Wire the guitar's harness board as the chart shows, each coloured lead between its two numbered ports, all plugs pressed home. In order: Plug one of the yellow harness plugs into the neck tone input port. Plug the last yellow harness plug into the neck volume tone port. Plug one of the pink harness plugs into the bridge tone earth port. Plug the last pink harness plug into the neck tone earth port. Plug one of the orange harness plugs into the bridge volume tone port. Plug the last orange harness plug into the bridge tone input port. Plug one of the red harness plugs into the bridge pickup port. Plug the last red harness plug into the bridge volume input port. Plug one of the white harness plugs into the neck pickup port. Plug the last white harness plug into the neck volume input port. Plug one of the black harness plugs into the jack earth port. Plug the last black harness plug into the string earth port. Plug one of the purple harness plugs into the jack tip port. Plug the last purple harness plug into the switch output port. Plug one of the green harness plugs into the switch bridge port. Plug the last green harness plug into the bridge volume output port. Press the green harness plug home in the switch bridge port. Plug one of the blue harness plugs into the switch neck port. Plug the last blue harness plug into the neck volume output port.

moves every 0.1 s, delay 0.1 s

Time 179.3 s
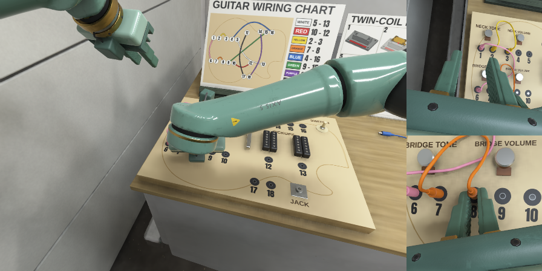C543 R500595338501582558600500498010e568529302 L471547358522577560594500465032e399522288 E500543

hold
R501499500
R501500500500501500515
R501500500500501500512
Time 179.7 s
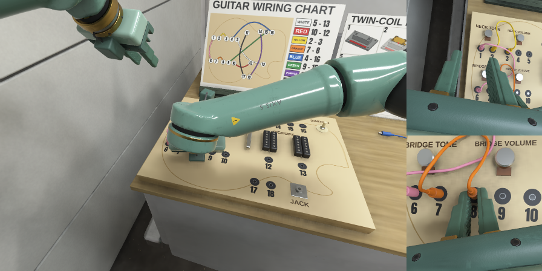C543 R500595338501582557600500498011e569529302 L471547358522577560594500465032e399522288 E500543

R500500499
hold
hold
hold
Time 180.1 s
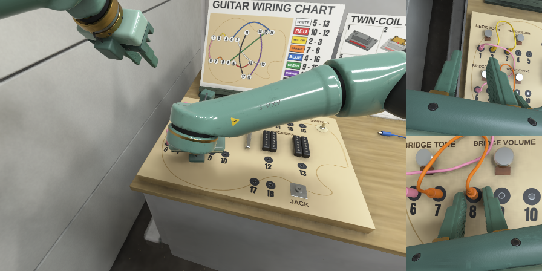C543 R500596338501582557600500497022e568529302 L471547358522577560594500465032e399522288 E500543

R500498498
R500495496
R500491494
R500487492
R502483489
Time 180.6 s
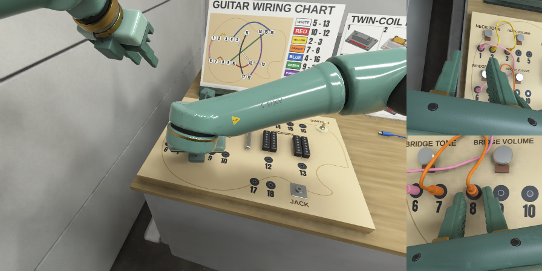C543 R500594337501582557600500498022e568528302 L471547358522577560594500465032e399522288 E500543

R506481488500499500500
R512478490
R518476492500498500505
R525475494500497499500
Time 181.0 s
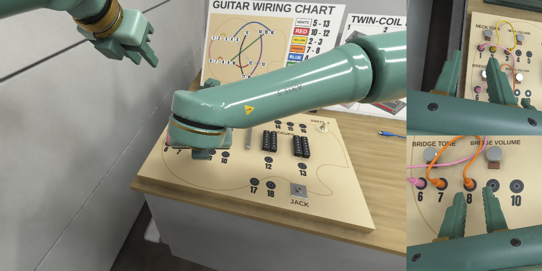C543 R502586332500582558600501499022e572522300 L471547358522577560594500465032e399522288 E500543

R530474496500497499500
R534474498500497500500
R536474499500497500500
R536475499500497499500
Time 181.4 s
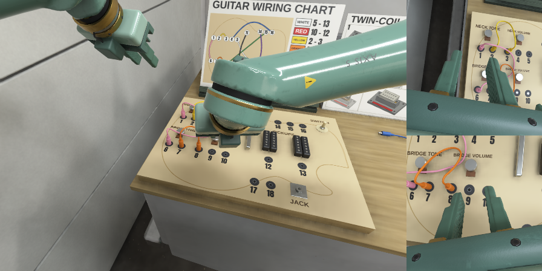C543 R514575330498582558600500503027e587515295 L471547358522577560594500465032e399522288 E500543

R534477498500498499500
R529480498500498500500
R523484499500498500500
R516489500
